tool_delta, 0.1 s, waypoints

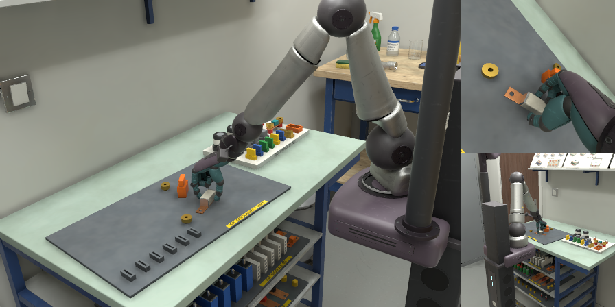R -88 625 1100, 0 100 0, -93 0 36, 21, tips 14 22 124, 15 72 126, 6 43 74, -10 40 66, -22 39 60. Base. Camera 654, -2 41 91, 100 4 0

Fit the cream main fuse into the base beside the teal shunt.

R500500500500499501492t501505500i500493500m500500500r500500500l501500499 B500500500
